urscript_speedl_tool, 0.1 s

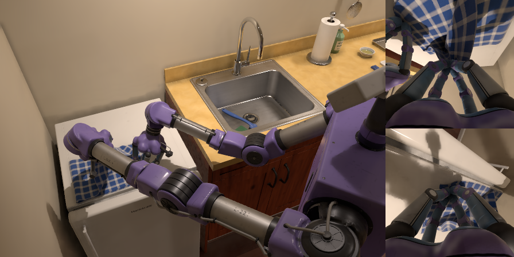R -210 1060 844, -28 92 -29, -96 -29 1, 0, tips 0 -10 180, 14 -1 182, -1 10 182, -18 3 180. L -356 956 861, 2 82 57, -67 44 -60, 0, tips 0 9 179, 9 -1 181, -2 -9 180, -14 -3 179. Camera 1935, 0 70 72, 100 0 0

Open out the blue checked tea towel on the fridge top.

speedl(in_tool([0.011, 0.020, -0.065, 0.00, 0.00, 0.00]), a=5) # right
rq_move(255) # right
set_thumb([0.000, 0.046, -0.027]) # right
set_index([-0.081, 0.003, -0.038]) # right
set_middle([0.004, -0.041, -0.041]) # right
set_ring([0.070, -0.001, -0.035]) # right
speedl(in_tool([0.000, -0.001, 0.000, 0.00, 0.00, 0.00]), a=5) # left
rq_move(255) # left
set_thumb([0.000, 0.000, 0.000]) # left
set_index([0.000, 0.000, 0.000]) # left
set_middle([0.000, 0.000, 0.000]) # left
set_ring([0.000, 0.000, 0.000]) # left
